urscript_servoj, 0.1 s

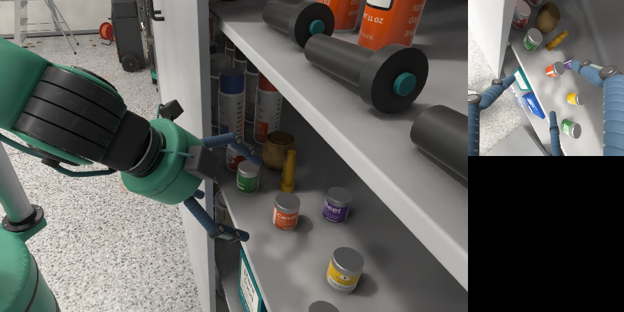R joints -20 -53 71 94 45 42 15, 491 320 111, 30 62 -73, 27 68 68, 128. Torso joints 3. Camera 680 -43 491, -38 72 -58, 88 48 2
servoj([-0.3529, -0.9204, 1.2441, 1.6488, 0.7833, 0.7382, 0.2703])
rq_move(0)
set_torso([0.003])

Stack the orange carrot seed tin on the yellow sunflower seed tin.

servoj([-0.3486, -0.9934, 1.3351, 1.6333, 0.8897, 0.6740, 0.2396])
